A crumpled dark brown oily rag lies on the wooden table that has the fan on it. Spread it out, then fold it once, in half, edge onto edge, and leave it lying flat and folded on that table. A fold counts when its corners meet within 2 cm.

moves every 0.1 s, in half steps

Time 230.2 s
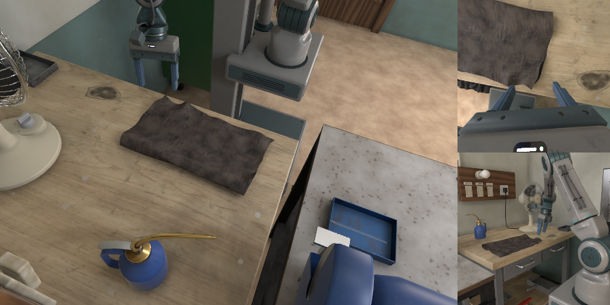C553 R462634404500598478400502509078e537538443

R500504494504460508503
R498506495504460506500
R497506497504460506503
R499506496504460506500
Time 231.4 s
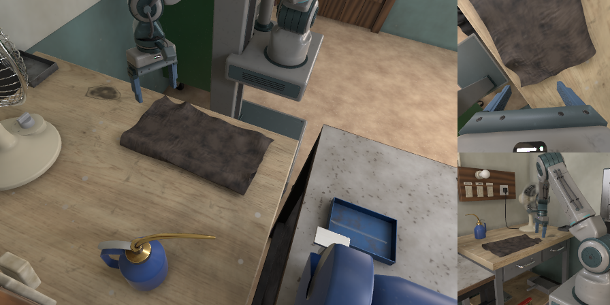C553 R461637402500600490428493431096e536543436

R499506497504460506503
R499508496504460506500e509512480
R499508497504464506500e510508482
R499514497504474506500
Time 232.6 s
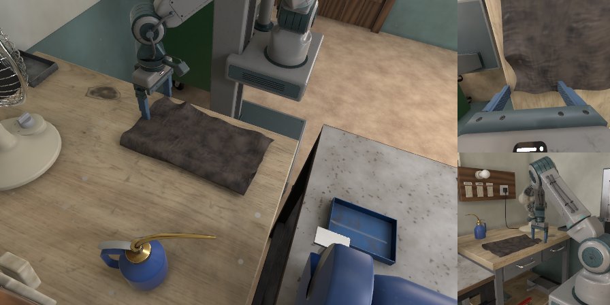C553 R460647400498600495459495409099e535548429

hold
hold
R499500497500504500492
R500498494503506499484
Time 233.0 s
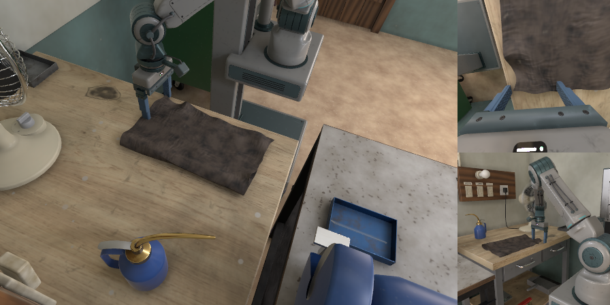C553 R460647400498600496457495410083e535549428

R499498491
R497498490503502499490
R496498492505502498490
R497498490506500496490
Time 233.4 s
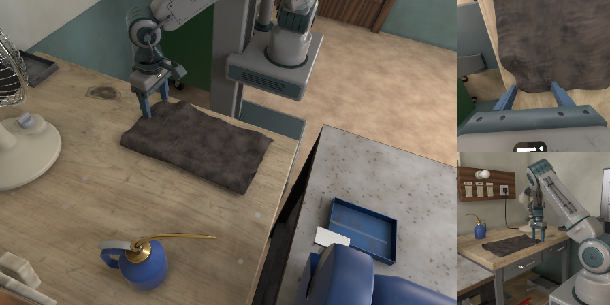C553 R459647398499600499456499410063e535550426

R497498490505500498490e500516483
R494498492504500499496
R497498490503500499500
R497500490
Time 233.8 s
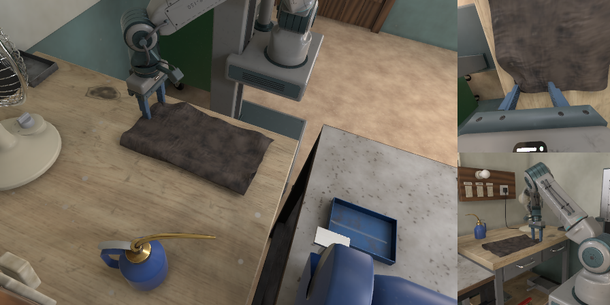C553 R459646396501600501456501410059e535553423

R498500495
R499500497
hold
hold
R501500503503500499509
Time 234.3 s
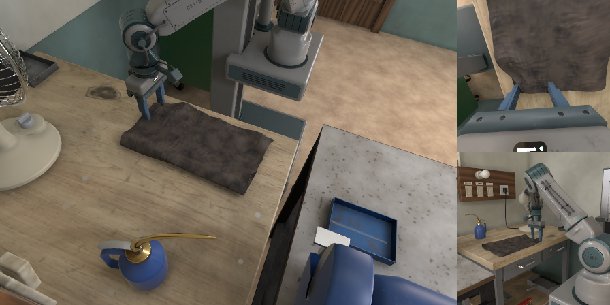C553 R458646396501600501456502410059e534554423

R502498505504500499521
R503498510505500498500
R506498513503500497512e506504494
R506498515503500499500
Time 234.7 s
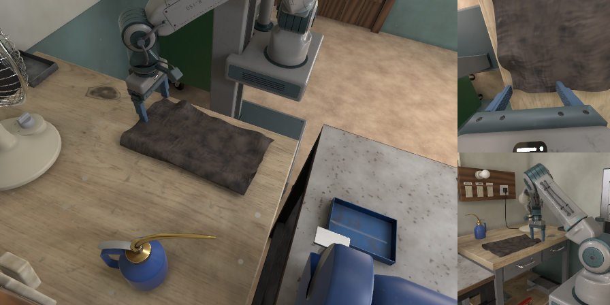C553 R459646398502600504456505410092e535554422

R509498511502500501507
R506498513
R505498510
R502492505
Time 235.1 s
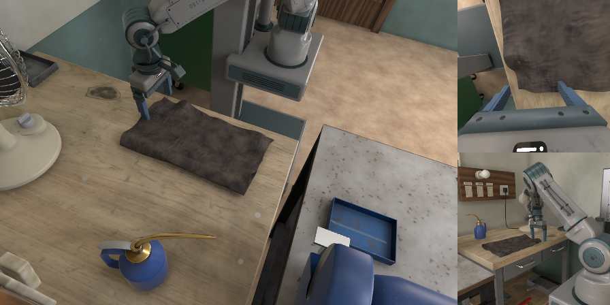C553 R460646400502600505456505410099e536553423

R501484503
R500480500
R500482500
R500490500
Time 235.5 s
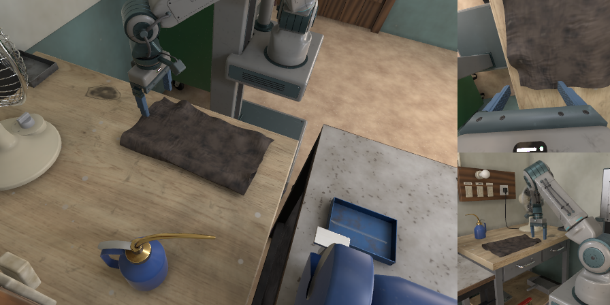C553 R460642400502600505456505410099e537552424

R500496500
hold
hold
R519490500495500502460
R538480500492500504460
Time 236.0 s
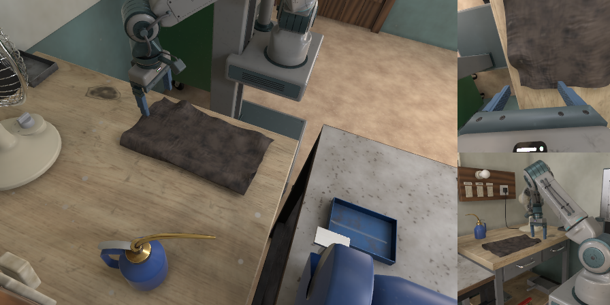C553 R461641400502600504456504410091e538551424

R556482502492500504460
R563494503495500502460
R567504502497500501460
R564508505500500500478e549484506
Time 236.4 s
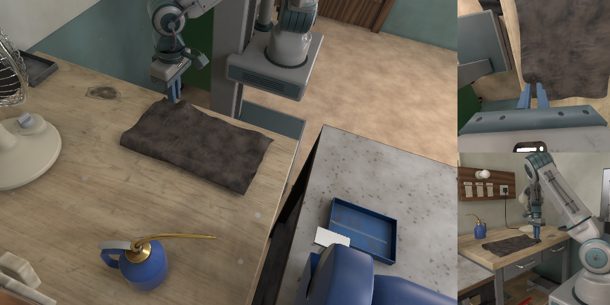C553 R474639400499600499456499410011e549543430

R543518504e534498495
R523526501
R503526503
R497522503
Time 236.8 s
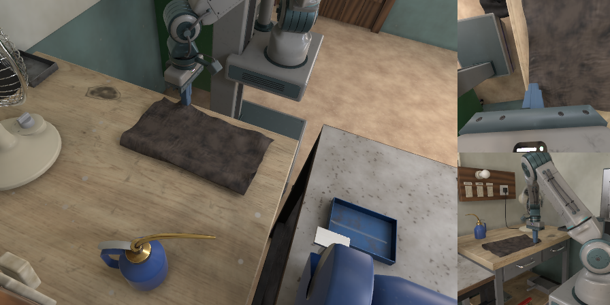C553 R480644401500600500456500410000e553544428

R494518504
R494516504
R497510503
R498502499
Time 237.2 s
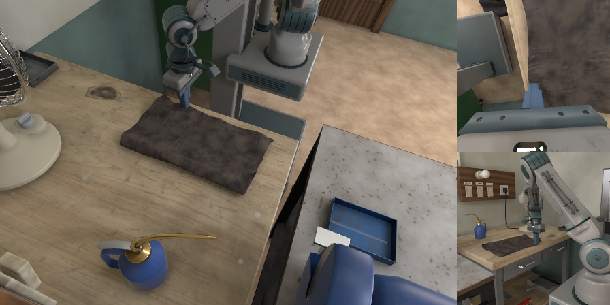C553 R479647402500600500456500410000e551545427

R498486499
R495472502
R490466505
R482468504
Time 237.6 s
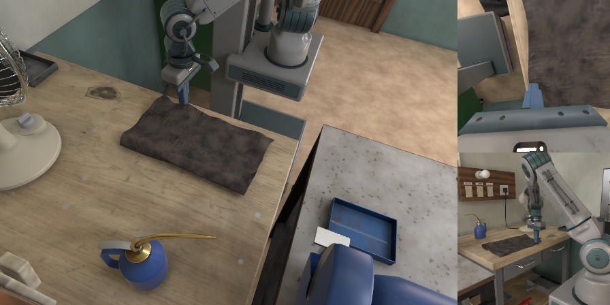C553 R478643402500600500456500410000e552544429

R468478508
R457488513
R455496514
R463496510
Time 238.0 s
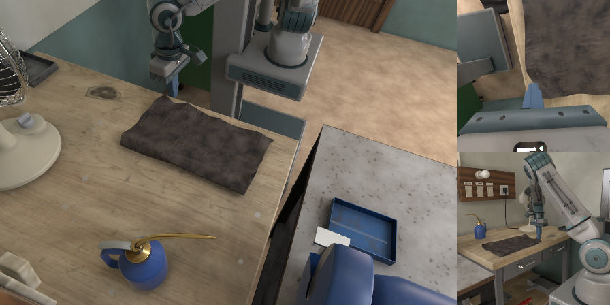C553 R470639404500600500456500410000e547545428

R478498507
hold
R500500500
hold
R496500499
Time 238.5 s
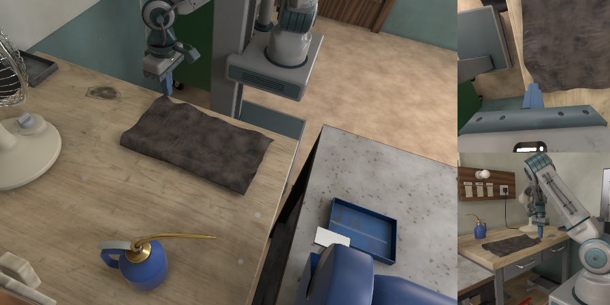C553 R467639405500600500456500410000e545546428

R486502493
R476504490
R480514495
R492524506
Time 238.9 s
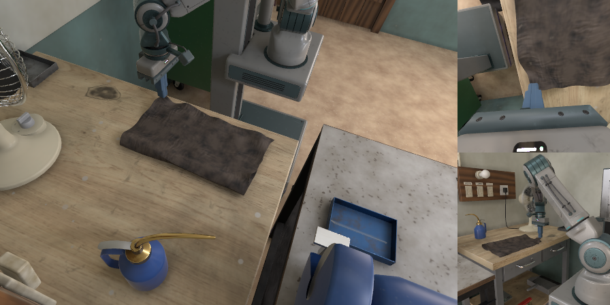C553 R464640404500600500456500410000e542548426

R498526512e489502501
R501522515
R505516516
R507514515
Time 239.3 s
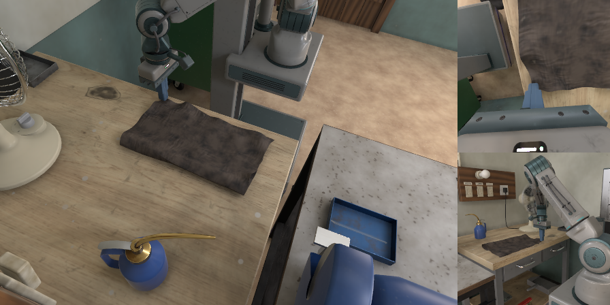C553 R464645407500600500456500410000e541548426

R504514512
R504514512
hold
hold
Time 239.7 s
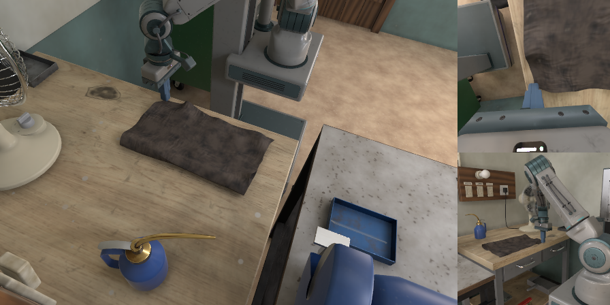C553 R465647409500600500456500410000e541548426

hold
R500486500
R500472500500500500510
R499462497500500500509
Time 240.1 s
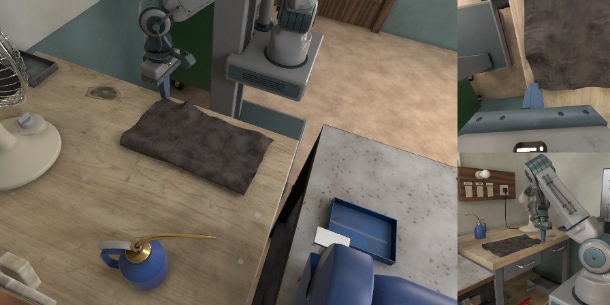C553 R465645409500600500456499410000e542547427

R498462493500500500540
R490468480500500500540
R486478468500500500540
R483486463500500500540
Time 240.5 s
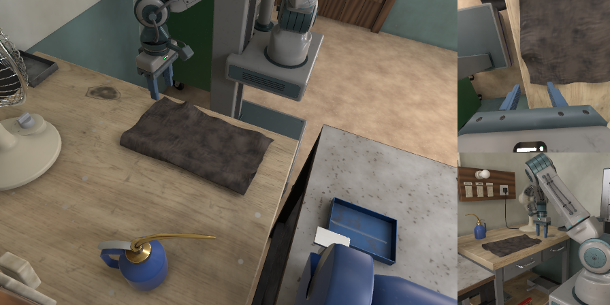C553 R463638405500600500456500410056e542547427

R485488465500500500534
R491492478
hold
hold
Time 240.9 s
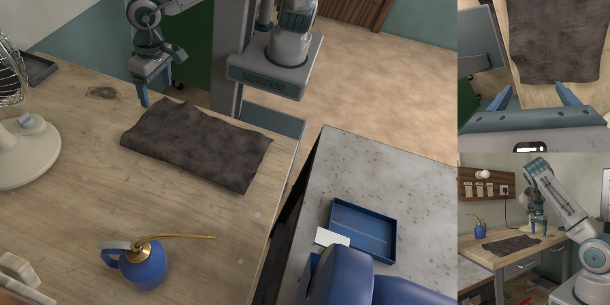C553 R461637400500600500456500410090e541550425

hold
R503500503493500485496
R506500506487500470493
R505502510483500464500
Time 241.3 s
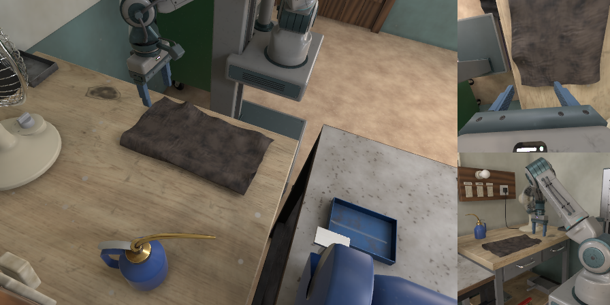C553 R462637401510599495456500410083e536550426

R508502507481500464497e437510525
R510500508481500464500e436512527
R508500509481500462496
R510500508481500462500
